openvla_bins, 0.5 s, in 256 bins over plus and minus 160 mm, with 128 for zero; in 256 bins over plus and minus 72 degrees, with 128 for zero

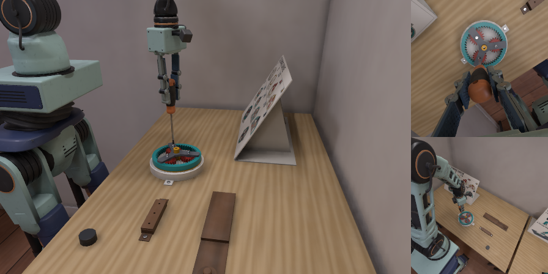R -100 -123 855, 1 91 42, -54 36 -76, 31. Base. Camera 466, -1 -91 -42

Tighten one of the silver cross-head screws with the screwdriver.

129 128 129 127 103 116 37 128 128 128
